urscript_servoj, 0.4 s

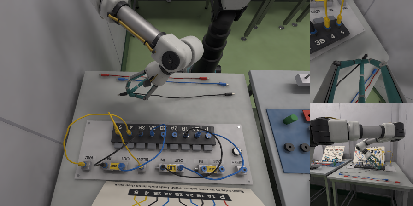R joints 98 68 -103 115 -122 110 22, 434 -474 72, 0 -65 -76, -93 -28 24, 0, tips 0 -6 200, 3 3 200, -4 4 201. Torso joints 311. Base. Camera 762 -381 654, -43 0 -90, 3 100 -1
servoj([1.7129, 1.1953, -1.8024, 2.0062, -2.1229, 1.9245, 0.3787])
rq_move(255)
set_thumb([0.000, -0.006, 0.200])
set_index([0.003, 0.003, 0.200])
set_middle([-0.004, 0.004, 0.201])
set_torso([0.311])
set_base([0.000, 0.000, 0.0000])

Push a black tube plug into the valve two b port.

servoj([1.7465, 1.2699, -1.7005, 1.9984, -2.0050, 1.8793, 0.5396])
rq_move(243)
set_thumb([0.000, 0.006, 0.196])
set_index([-0.010, -0.006, 0.194])
set_middle([0.011, -0.007, 0.194])
set_base([0.000, 0.000, -0.0002])
